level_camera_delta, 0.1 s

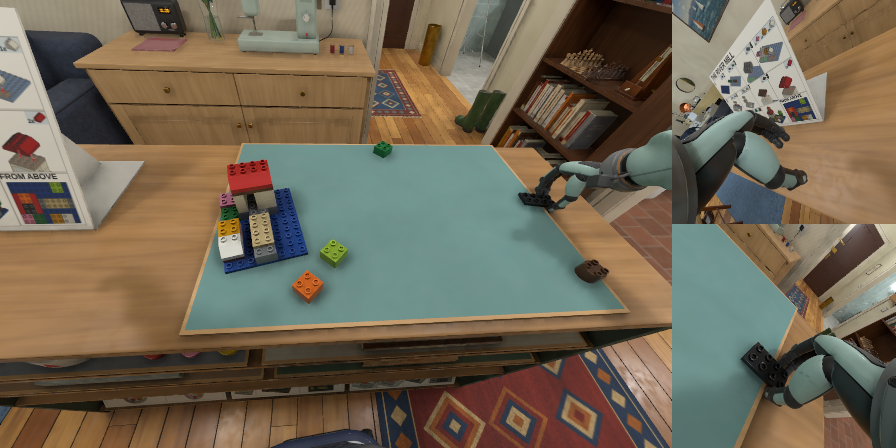R 449 332 355, -1 100 0, 6 0 100, 27, tips 13 19 105, 18 59 105, 3 60 105. L -357 195 139, 0 100 0, 74 0 -67, 44, tips 12 -11 104, 18 -67 105, 3 -67 105. Base. Head -9 32. Camera 347, 4 77 64, 100 -5 0

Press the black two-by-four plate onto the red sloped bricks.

R496492500500500500486t501509498i500493498m500497499 L500500500500500500501t500500500i500500500m500500500 B500500500
